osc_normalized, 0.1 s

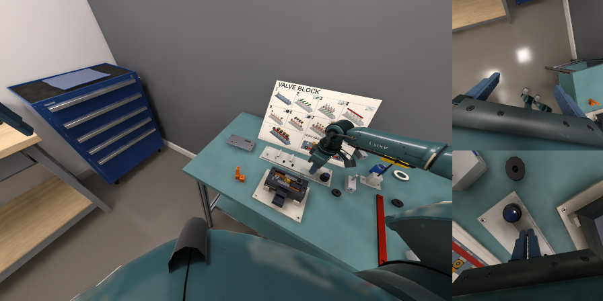R 430 -444 886, 0 0 -100, -47 88 0, 5. L 403 400 1209, 24 8 -97, 34 -94 0, 110. Base. Head -10 45. Camera 109 -14 1394, 70 -12 -71, -17 -98 0

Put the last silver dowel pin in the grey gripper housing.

[0.000, 0.004, -0.002, 0.000, 0.000, 0.000, 0.99, 0.000, 0.000, 0.000, 0.000, 0.000, 0.000, -1.00, 0.000, 0.000, 0.000, 0.000, 0.000]
